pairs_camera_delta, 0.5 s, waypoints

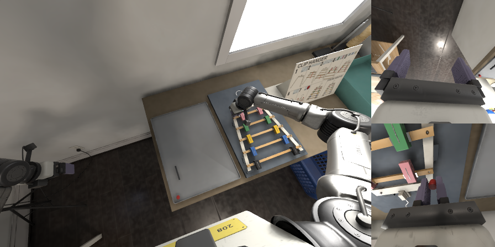R 290 -61 802, -1 37 93, -95 30 -12, 16. L -518 202 554, 0 36 93, 95 -29 11, 94. Base. Head -18 69. Camera 801, 0 -36 -93

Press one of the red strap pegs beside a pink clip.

R: position x=+27 y=-42 z=+33 rotation rx=+0.3 ry=+0.1 rz=+0.0 grip=-9 | L: position x=+0 y=+0 z=+0 | base forward=+0 left=+0 turn_left=+0.0
